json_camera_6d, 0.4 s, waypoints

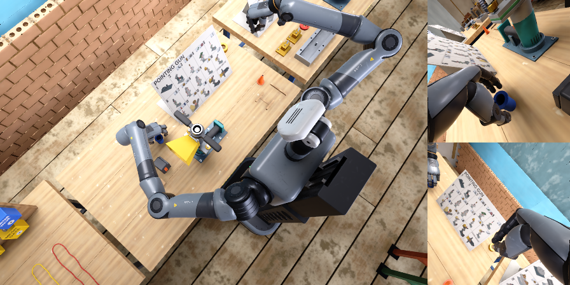R 167 -470 1093, 1 29 96, -95 -31 10, 0, tips 14 39 122, 24 48 124, 6 44 69, -13 41 61. L -276 -24 1310, 0 29 96, -77 62 -19, 56, tips 17 -10 124, 27 -82 125, 6 -83 124, -13 -40 67. Base. Camera 1302, 0 -29 -96
{"right": {"position": [0.167, -0.470, 1.093], "rotation": [-0.325, 0.905, -0.275, -0.946, -0.309, 0.102], "gripper": 0.000, "thumb": [0.014, 0.039, 0.122], "index": [0.024, 0.048, 0.124], "middle": [0.006, 0.044, 0.069], "ring": [-0.013, 0.041, 0.061]}, "left": {"position": [-0.276, -0.024, 1.310], "rotation": [0.644, 0.732, -0.222, -0.765, 0.615, -0.190], "gripper": 0.056, "thumb": [0.017, -0.010, 0.124], "index": [0.027, -0.082, 0.125], "middle": [0.006, -0.083, 0.124], "ring": [-0.013, -0.040, 0.067]}, "base": [0.000, 0.000, 0.000]}

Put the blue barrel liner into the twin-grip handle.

{"right": {"position": [0.167, -0.470, 1.093], "rotation": [-0.320, 0.907, -0.274, -0.947, -0.304, 0.102], "gripper": 0.001, "thumb": [0.015, 0.041, 0.121], "index": [0.024, 0.051, 0.124], "middle": [0.006, 0.044, 0.070], "ring": [-0.013, 0.040, 0.062]}, "left": {"position": [-0.276, -0.024, 1.310], "rotation": [0.638, 0.736, -0.224, -0.770, 0.609, -0.190], "gripper": 0.037, "thumb": [0.017, -0.018, 0.124], "index": [0.026, -0.075, 0.125], "middle": [0.006, -0.076, 0.125], "ring": [-0.013, -0.040, 0.066]}, "base": [0.000, 0.000, 0.000]}
